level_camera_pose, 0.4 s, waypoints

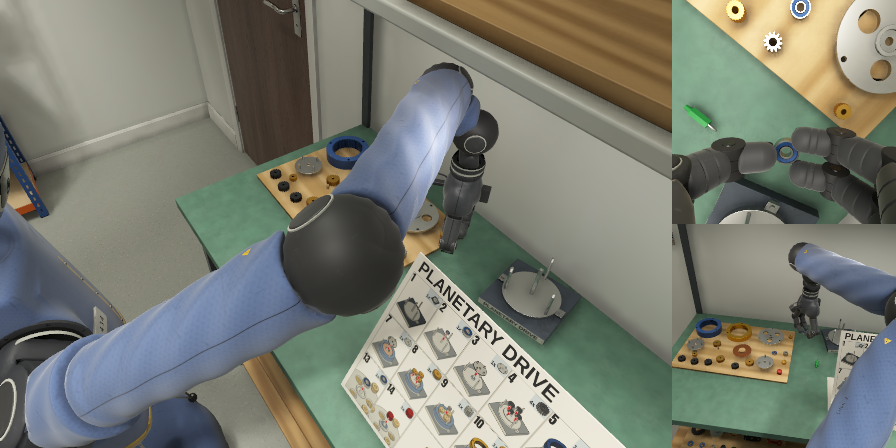R 223 758 708, 0 100 0, 38 0 93, 10, tips 0 -17 158, 15 15 160, -15 15 160. Base. Camera 844, -1 71 71, 100 2 0
R556690427500600500538500593010t500500500i500500500m500500500 B500500500

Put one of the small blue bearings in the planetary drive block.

R569686418500600500551500586000t500503498i500495498m500495498
